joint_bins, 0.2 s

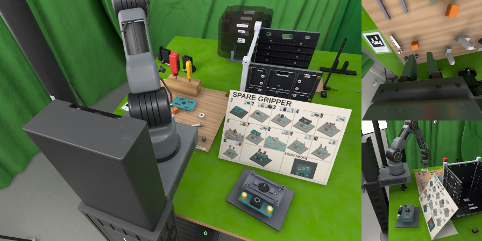R joints -33 38 119 0 24 41, 385 209 139, 0 -1 -100, -15 -99 1, 24. Torso joints 592. Base. Camera -363 -300 851, 63 31 -71, 37 -93 -7

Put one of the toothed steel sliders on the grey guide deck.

109 146 109 127 128 128 66 128 128 128 128
